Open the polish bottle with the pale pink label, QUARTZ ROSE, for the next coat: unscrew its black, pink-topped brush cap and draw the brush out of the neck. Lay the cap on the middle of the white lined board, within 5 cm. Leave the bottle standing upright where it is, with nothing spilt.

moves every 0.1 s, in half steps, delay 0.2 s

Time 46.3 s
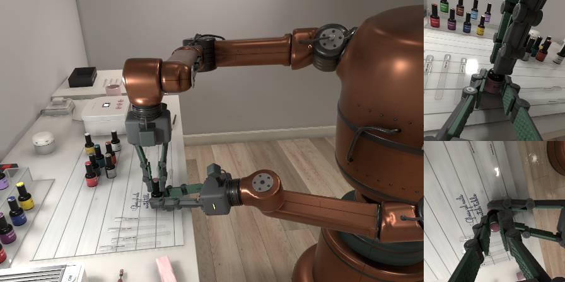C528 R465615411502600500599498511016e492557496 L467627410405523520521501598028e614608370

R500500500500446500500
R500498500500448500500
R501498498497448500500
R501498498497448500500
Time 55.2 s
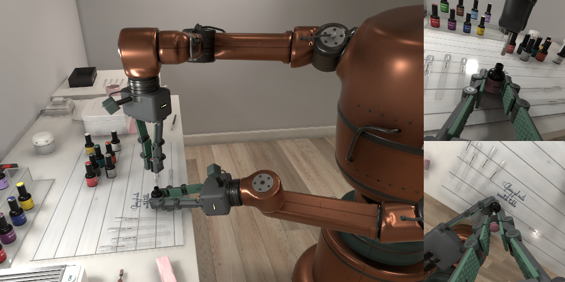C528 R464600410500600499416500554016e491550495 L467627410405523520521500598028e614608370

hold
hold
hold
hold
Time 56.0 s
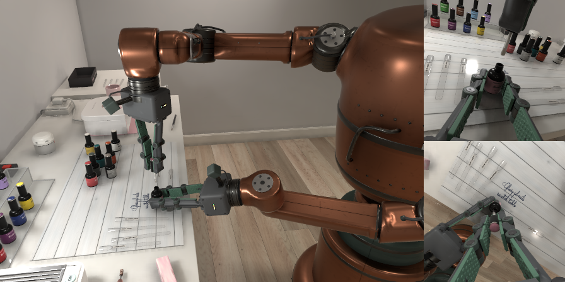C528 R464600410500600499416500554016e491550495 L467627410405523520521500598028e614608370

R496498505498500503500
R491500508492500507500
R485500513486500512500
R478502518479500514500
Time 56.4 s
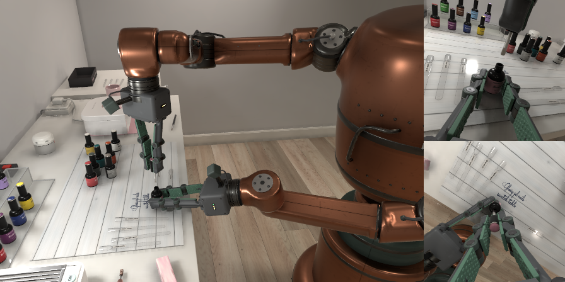C528 R464600410500600499416500554016e491555494 L467627410405523520521500598028e614608370

R473504525475498516500
R468506528470498519500e533472597
R467508530467500523500e543464607
R467510530467500523500
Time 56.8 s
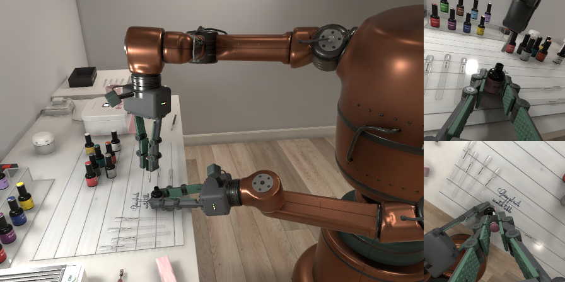C528 R461601413492599488416500554016e494552504 L467627410405523520521500598028e614608370

R471508528468500521500 L500500500
R474508523472498519500
R478508518475498516500e542444560
R478512518474498518500e540480559
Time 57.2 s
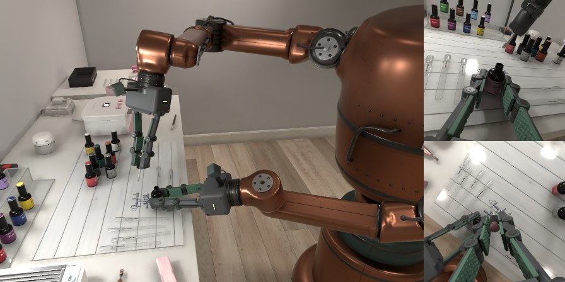C528 R455603418480593470416499554016e501546521 L467627410405523520521500598028e614608370

R476514522470498519500e544526567
R472518526466498521500e548588575
R467522533464498523500e555622573
R464526533462500523500e564632570
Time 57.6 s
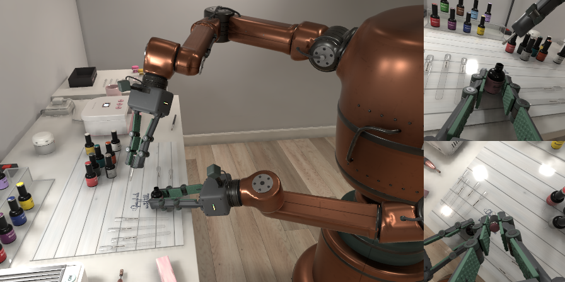C528 R451604421472585456415499553016e507541531 L467627410405523520521500598028e614608370

R464530533460500525500e567618560
R465534531460500525500e566594552 L503500500
R469540529460498525500e561574542
R475542526462498526500e554566532
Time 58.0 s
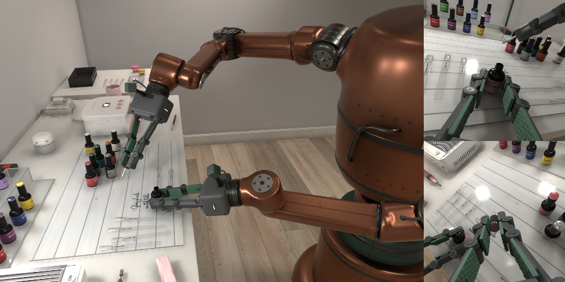C528 R445608426462569438415500552016e517561543 L467627410405523520521500598028e614608370

R480546522463498525500e547564521
R486546517466498521500e539560512
R490546513471500518500e530562501
R494544508476500514500e525558497
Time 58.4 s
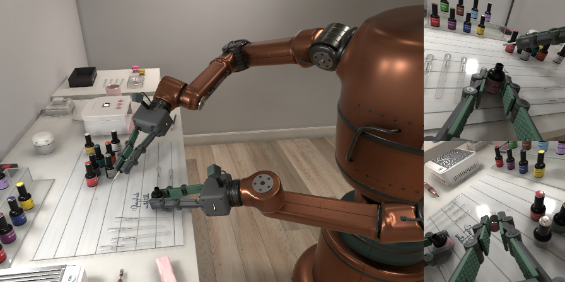C528 R440615431455548425414499551016e526572549 L467628410405523520521500598028e614609370

R496538505483500509500
R499526502488500506500
R502514501
hold
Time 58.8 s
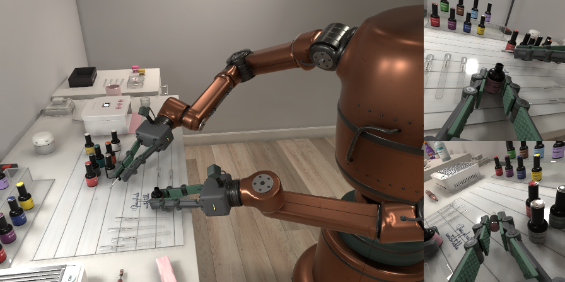C528 R438623432451531418414499551016e531581549 L467628410405523520521500598028e614608370

hold
R500498500
hold
hold
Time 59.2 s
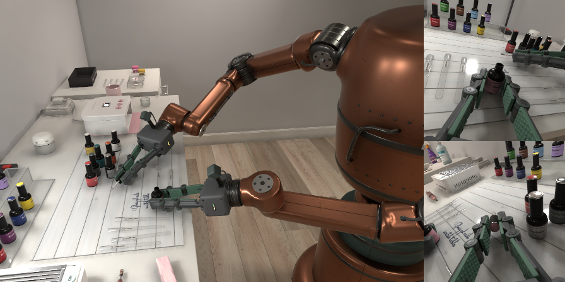C528 R438625433451529418414500551016e532584549 L467627410405523520521500598028e614608370

R500502500
R502504501
R503506500499500502500
R503506500
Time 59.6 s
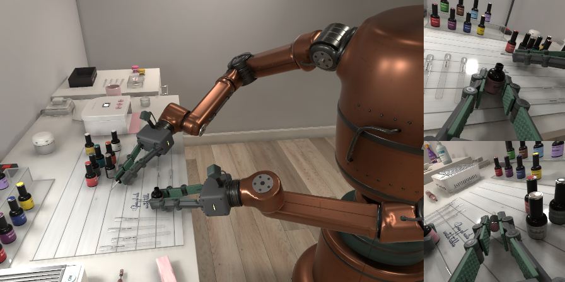C528 R438625433451529418414500551016e532584549 L467628410405523520521500598028e614609370

R501506498
R500506500
hold
R502504501
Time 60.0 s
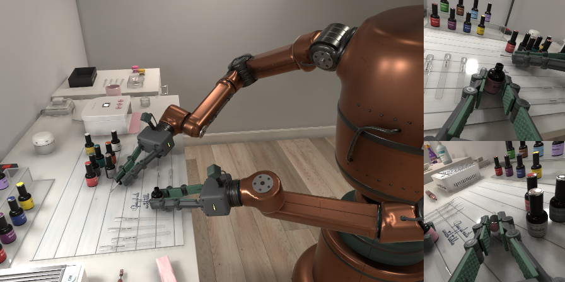C528 R438626433451528418414500551016e532585549 L467628410405523520521500598028e614609370

hold
hold
hold
hold
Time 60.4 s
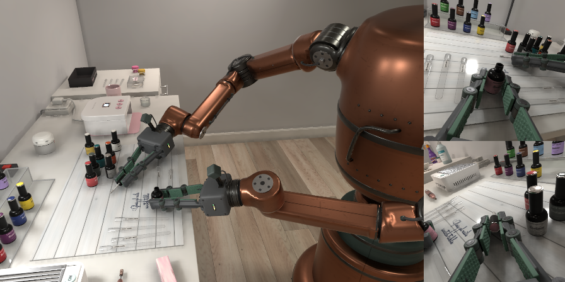C528 R438627433451528418414500551016e532585549 L467627410405523520521500598028e614608370

R500498500500500500514
R500498500500500500509
hold
hold
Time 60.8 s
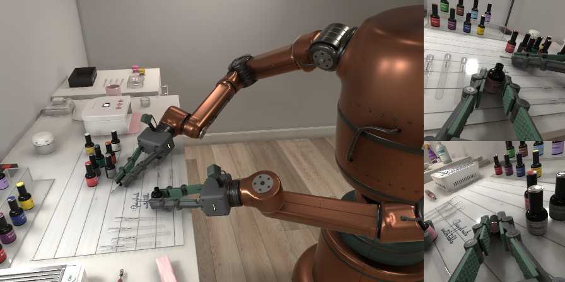C528 R438627433451528418414500551018e532585549 L467628410405523520521500598028e614609370

hold
hold
R503500500500500500508
L500500500
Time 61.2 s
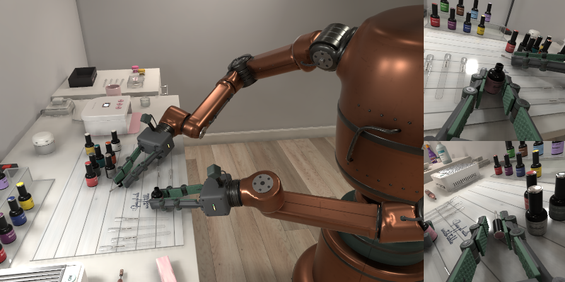C528 R438627433451528418414500551025e532585549 L467628410405523520521500598028e614609370

hold
hold
R500498500 L502500501
hold
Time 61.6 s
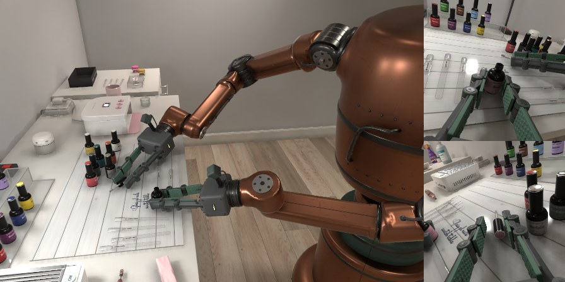C528 R438627433451528418414500551033e532585549 L467628410405523520521500598028e614609370

hold
L500502500
hold
hold
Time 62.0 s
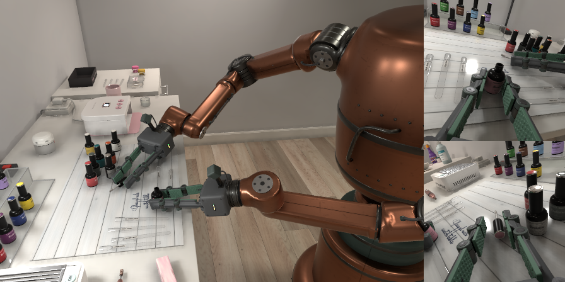C528 R438627433451528418414500551033e532585549 L467628410405523520521500598028e614609370

L501502498
L500500500
hold
hold
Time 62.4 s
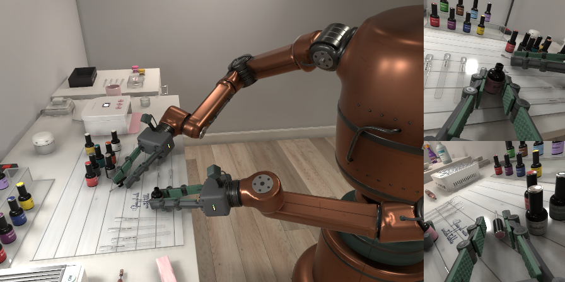C528 R438627433451528418414500551033e532585549 L467628410405523520521500598028e614609370

hold
hold
hold
L501500498500500500522
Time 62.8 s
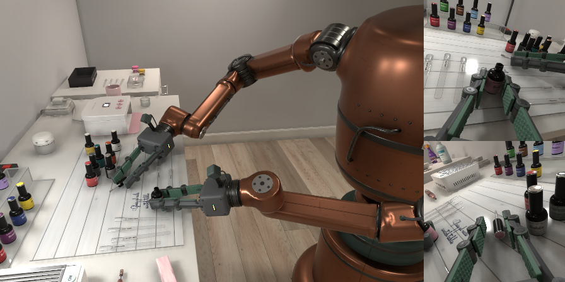C528 R438627433451528418414500551033e532585549 L467628410405523520521500598028e614609370

hold
hold
hold
hold
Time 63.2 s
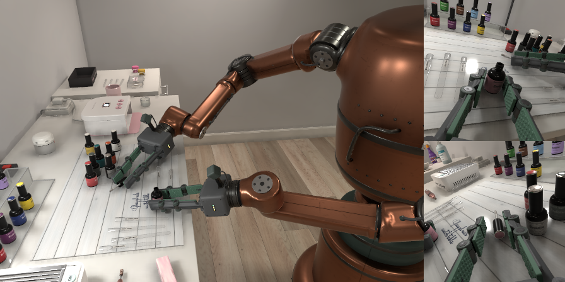C528 R438627433451528418414500551033e532585549 L467628410405523520521500598037e614609370

hold
hold
hold
R502494501 L508496499
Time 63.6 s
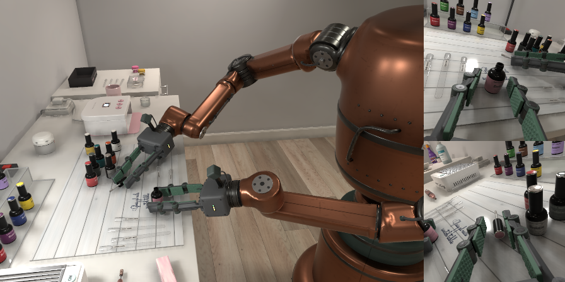C528 R438627433451528418414500551033e532585549 L467628410405523520521500598050e614609370

R502488501501500498500 L517494498
R503480502504500498500 L529490495
R503472502505500496500 L537488491
R504464501507500498500 L549484490
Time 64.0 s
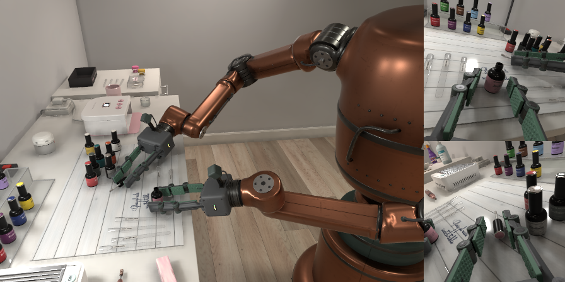C528 R438626433451528418414500551033e532585549 L468628410405523520521500598050e615609369

R505460504508500496500e486446512 L558480487
R508460506511500493500e482428514 L566476483500500497500
R515464504515498491517e477418510 L570470481
R526470500516498489500e484424511 L572468480499498492500
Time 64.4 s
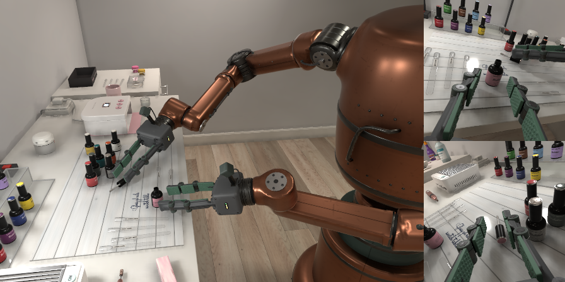C528 R439621433451532419414500551033e531579550 L475625409405523520521500598050e620610362

R534474496519500489500e488432509 L571464477499498489500
R541480494519500489500e491442505 L570462476497496488500
R544482489517500491500e492448504 L570464476497496488500
R547484486515500491500e492454501 L568462474498496486500
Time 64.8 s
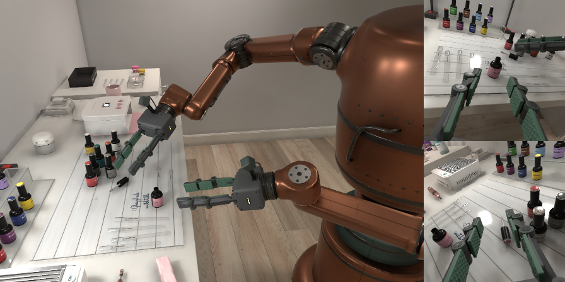C528 R442616434454542422414500551049e528566553 L487620405406527519520500598050e626607349

R548484484515500491500e490458500 L565460475498496486500
R549488483515500491500e491464498 L564456474497496485500
R549490480515498491500e488464496 L562458472497496485500
R549492480515498491500 L559456473497496488500
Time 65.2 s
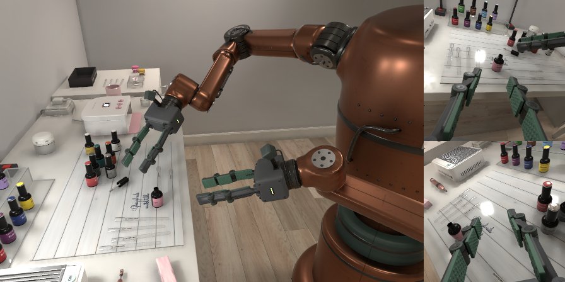C528 R450613432456552427414500551050e527559553 L499614401407534516517500599050e631599337

R549492480515500491500 L555458475497496488500
R546496477517500491500 L547462478497496490500
R544496473517500491500 L537466478497496490500e507450465
R543500470517500491500 L529472485
